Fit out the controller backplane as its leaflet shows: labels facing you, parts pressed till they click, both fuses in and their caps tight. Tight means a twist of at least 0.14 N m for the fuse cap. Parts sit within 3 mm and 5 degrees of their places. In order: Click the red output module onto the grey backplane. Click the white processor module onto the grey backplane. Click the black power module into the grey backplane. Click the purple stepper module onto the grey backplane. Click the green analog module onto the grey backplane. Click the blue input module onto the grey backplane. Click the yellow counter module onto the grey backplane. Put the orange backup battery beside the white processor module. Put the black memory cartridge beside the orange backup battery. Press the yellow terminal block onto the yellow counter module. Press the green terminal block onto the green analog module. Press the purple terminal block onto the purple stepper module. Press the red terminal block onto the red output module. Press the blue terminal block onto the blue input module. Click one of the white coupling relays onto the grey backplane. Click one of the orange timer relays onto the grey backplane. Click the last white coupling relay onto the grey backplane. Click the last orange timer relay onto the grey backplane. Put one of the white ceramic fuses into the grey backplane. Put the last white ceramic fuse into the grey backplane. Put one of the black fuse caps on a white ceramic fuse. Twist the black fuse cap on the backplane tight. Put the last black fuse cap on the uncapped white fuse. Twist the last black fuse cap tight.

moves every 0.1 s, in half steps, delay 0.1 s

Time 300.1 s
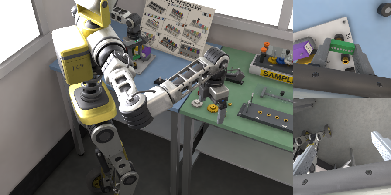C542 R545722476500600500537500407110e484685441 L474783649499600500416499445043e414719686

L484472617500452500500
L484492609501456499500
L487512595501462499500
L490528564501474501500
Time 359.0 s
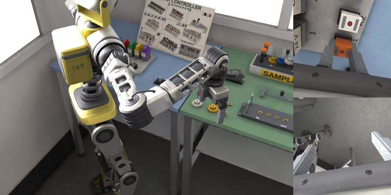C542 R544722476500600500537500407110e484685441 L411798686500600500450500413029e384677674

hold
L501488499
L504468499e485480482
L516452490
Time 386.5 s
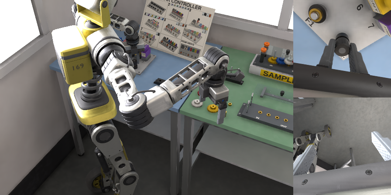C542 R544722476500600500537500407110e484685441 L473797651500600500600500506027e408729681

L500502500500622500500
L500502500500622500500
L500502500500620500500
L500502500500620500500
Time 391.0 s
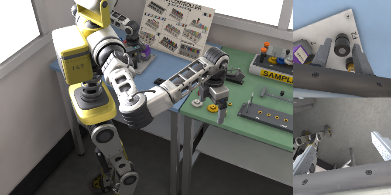C542 R545722476500600500537500407110e484685441 L473797651500600500417500445042e412721685

L500500500500378500500
L500500500500378500500
L500500500500380500500
L500500500500380500500
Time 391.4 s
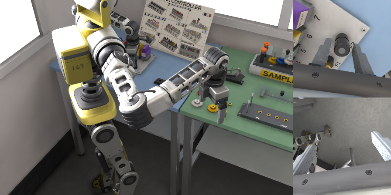C542 R545722476500600500537500407110e484685441 L473797651500600500491500400042e411723684

L500500500500378500500
L500500500500378500500
L500500500499378499500
L500500500499378499500
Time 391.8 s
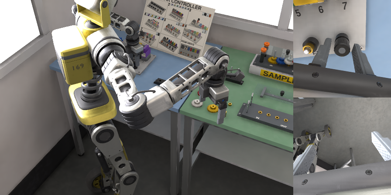C542 R545722476500600500537500407110e484685441 L473797651500600500572500430042e410726683

L500500500500378500500
L500500500500380500500e497510494
L500500500500386500500
L500500500500398500500
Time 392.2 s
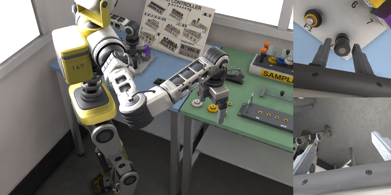C542 R545722476500600500537500407110e484685441 L473797651500600500599500511042e409728682

L500500500500426500500
L500500500500456500460
L500500500500480500460
L500500500500494500467
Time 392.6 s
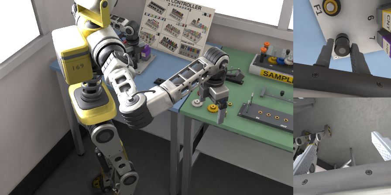C542 R545722476500600500537500407110e484685441 L473797651500600500583500555027e408730680

hold
L500500500500506500500
L500500500500530500500
L500500500500560500500
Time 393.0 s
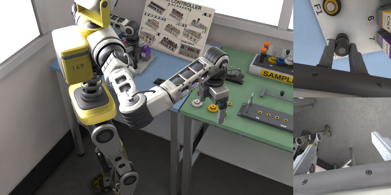C542 R545722476500600500537500407110e484685441 L473797651500600500585500553027e408731680

L500500500500590500500
L500500500500610500500
L500500500500620500500
L500500500500622500500
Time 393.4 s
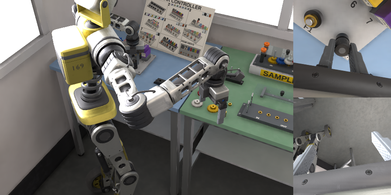C542 R545722476500600500537500407110e484685441 L473797651500600500599500487027e409728682

L500500500500622500500
L500500500500620500500
L500500500500620500500
L500500500500622500500
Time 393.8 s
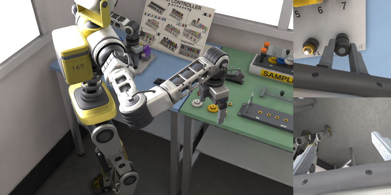C542 R545722476500600500537500407110e484685441 L473797651500600500553500415027e410726683

L500500500500622500500
L500500500500622500500
L500500500500622500500
L500500500500622500500
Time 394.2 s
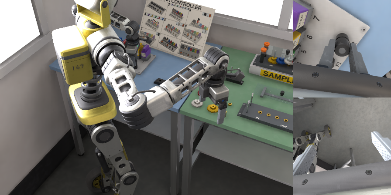C542 R545722476500600500537500407110e484685441 L473797651500600500467500406027e411724684

L500500500500622500500
L500500500500622500500
L500500500500622500500
L500500500500622500500
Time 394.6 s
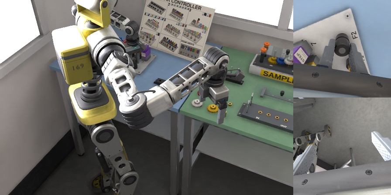C542 R545722476500600500537500407110e484685441 L473797651500600500406500466027e412722685

L500500500500622500500
L500500500500622500500
L500500500500622500500
L500500500500622500500
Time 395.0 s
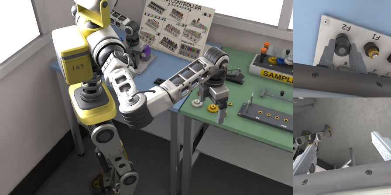C542 R545722476500600500537500407110e484685441 L473798651500600500415500552027e413721686

L500500500500622500500e507488504
L500500500500620500500
L500500500500614500500
L500500500500602500500
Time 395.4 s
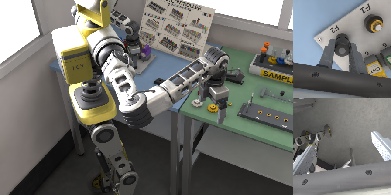C542 R545722476500600500537500407110e484685441 L473798651500600500486500599027e414719686

L500500500500574500500
L500500500500544500500
L500500500500522500500
hold
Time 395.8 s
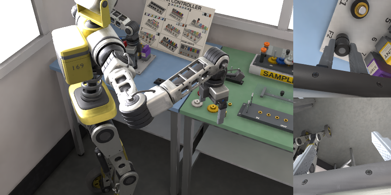C542 R545722476500600500537500407110e484685441 L473798651500600500533500594027e415718687

hold
L500500500500498500515
hold
L500500500500500500500
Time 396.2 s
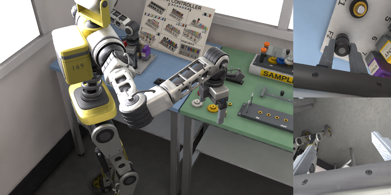C542 R545722476500600500537500407110e484685441 L473798651500600500534500594027e415718687

hold
hold
hold
L500500500500496500500
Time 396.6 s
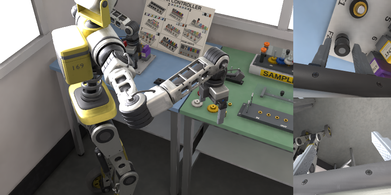C542 R545722476500600500537500407110e484685441 L473798651500600500534500594042e415718687

L500500500500472500500
L500500500500444500500
L500500500500416500500
L500500500500396500500
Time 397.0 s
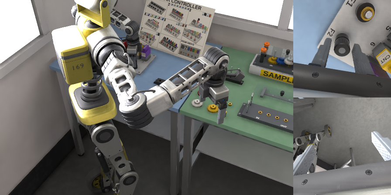C542 R545722476500600500537500407110e484685441 L473798651500600500507500600042e414718686

L500500500500388500500
L499500499500386500500
L500500500500386500500
L500500500500384500500
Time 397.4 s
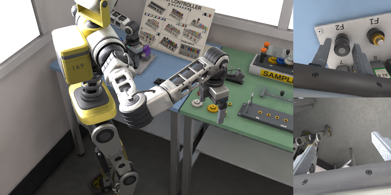C542 R545722476500600500537500407110e484685441 L473798651500600500432500573042e414720686

L500502500500384500500
L501500499500386500500
L500500500500386500500
L500500500500386500500
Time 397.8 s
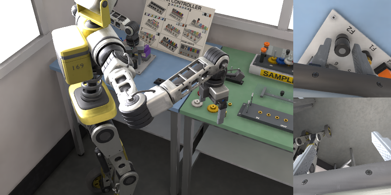C542 R545722476500600500537500407110e484685441 L473798651500600500400500498042e413721685

L500500500500386500500e500502500
L500500500500386500500
L500500500500386500500
L500500500500386500500
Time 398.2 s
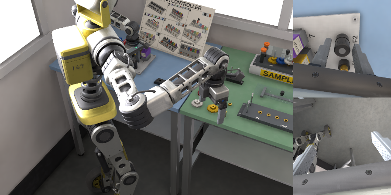C542 R545722476500600500537500407110e484685441 L473798651500600500435500424042e412722685

L500500500500386500500
L500500500499386499500
L500500500499386499500
L500500500500384500500
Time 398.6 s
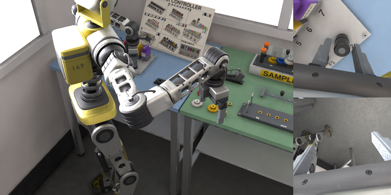C542 R545722476500600500537500407110e484685441 L473798651501600500512500401042e411724684

L500500500499384501500
L500500500499386501500
L500500500500386500500
L500500500500386500500
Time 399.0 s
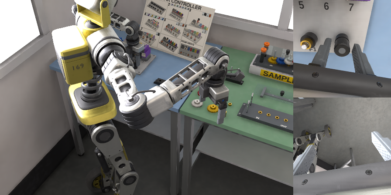C542 R545722476500600500537500407110e484685441 L473798651500600500582500443042e410726683

L499500499500386500500
L500500500500386500500e494508494
L500500500500392500500
L500500500500404500500
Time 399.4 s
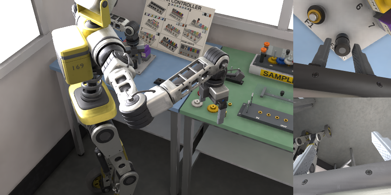C542 R545722476500600500537500407110e484685441 L473797651500600500597500523042e408729681

L499502499500432500500
L500500500500458500460
L500500500500480500460
L500500500500494500467
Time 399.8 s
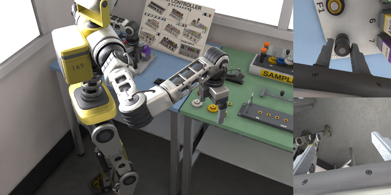C542 R544722476500600500537500407110e484684441 L473798651500600500578500563027e407731680

hold
L500500500500506500500
L500500500500528500500
L500500500500556500500
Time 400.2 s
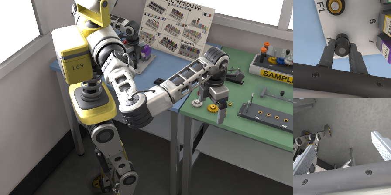C542 R545722476500600500537500407110e484684441 L473798651500600500579500561027e407731680

L500500500500586500500
L500500500500604500500
L500500500501612499500
L500500500501614499500
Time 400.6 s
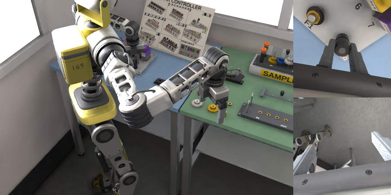C542 R545722476500600500537500407110e484684441 L473798651500600500600500501027e409729681

L500500500500614500500
L500500500500614500500
L500500500500616500500
L500500500500616500500
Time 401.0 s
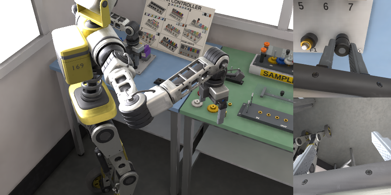C542 R545722476500600500537500407110e484684441 L473798651500600500567500426027e410726683

L500500500499614499500
L500500500500614500500
L500500500500614500500
L500500500499614499500
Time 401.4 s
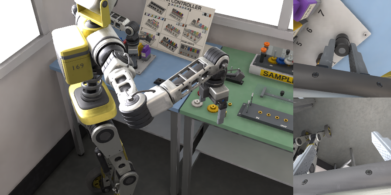C542 R545722476500600500537500407110e484684441 L473798651500600500490500401027e411724684

L500500500500614500500
L500500500500614500500
L500500500500614500500
L500500500500616500500
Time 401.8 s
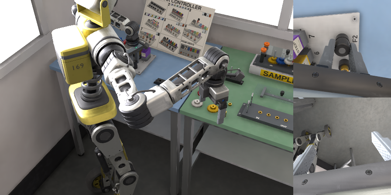C542 R545722476500600500537500407110e484684441 L473798651500600500419500441027e412722685

L500500500500616500500
L500500500500614500500
L500500500500614500500
L500500500500614500500
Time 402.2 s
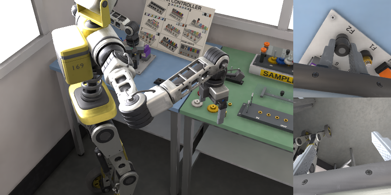C542 R545722476500600500537500407110e484684441 L473798651500600500402500521027e413721685

L500500500500614500500
L500500500500616500500
L500500500500616500500
L499500499500616500500
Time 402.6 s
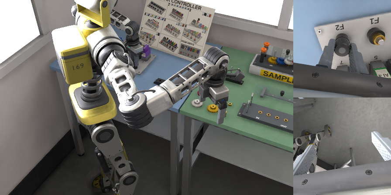C542 R545722476500600500537500407110e484684441 L473798651500600500449500586028e414720686

L499500499500612500500
L500500500501600499500
L501500499499572499500
L500500500500548500500
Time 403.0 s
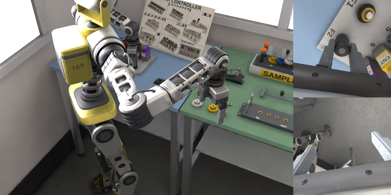C542 R545722476500600500537500407110e484684441 L473798651501600500519500598028e414719686

L500500500500524500500
hold
hold
L500500500500504500515
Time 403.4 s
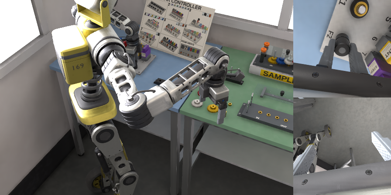C542 R545722476500600500537500407110e484684441 L473798651501600500533500594027e414718686

hold
hold
L500500500
hold
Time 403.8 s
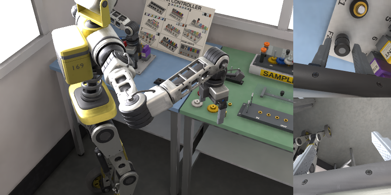C542 R545722476500600500537500407110e484684441 L473798651501600500534500594042e414719686

hold
L501478501
L504452504
L513428510
L518420513500500503500
